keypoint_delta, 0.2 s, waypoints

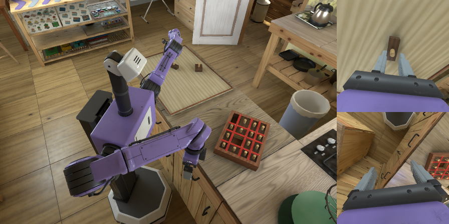R 82 730 374, 0 100 0, 30 0 96, 94. L 41 978 1419, 0 100 0, 63 0 78, 34. Base. Camera 1067, 0 75 66, 100 0 0

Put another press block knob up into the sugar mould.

R500500500 L500512498 B500500500
